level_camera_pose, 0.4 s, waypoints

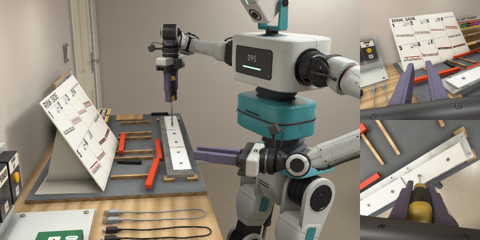R -40 377 1597, 0 100 0, 56 0 83, 29. L 49 401 1045, -94 0 34, 34 0 94, 24. Base. Camera 531, 0 28 96, 100 1 0
R490594649500600500556500583029 L512600511406500534534500594024 B500500500

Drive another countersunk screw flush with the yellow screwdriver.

R490594649500600500478500598019
